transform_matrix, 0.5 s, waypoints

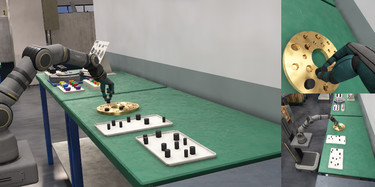R 572 322 73, -1 0 -100, 90 44 -1, 6, tips 13 26 105, 13 51 106, 5 37 56. Base. Camera 71 -1336 441, 37 91 -20, 92 -38 -5
matrix: -0.444 0.896 -0.006 0.572 0.896 0.444 -0.005 0.322 -0.001 -0.007 -1.000 0.073; gripper: 0.006; thumb: 0.013 0.026 0.105; index: 0.013 0.051 0.106; middle: 0.005 0.037 0.056
base: 0.000 0.000 0.000

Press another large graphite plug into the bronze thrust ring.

matrix: -0.453 0.892 -0.005 0.574 0.892 0.453 -0.004 0.337 -0.001 -0.006 -1.000 0.057; gripper: 0.000; thumb: 0.014 0.034 0.103; index: 0.015 0.043 0.104
base: 0.000 0.000 -0.001
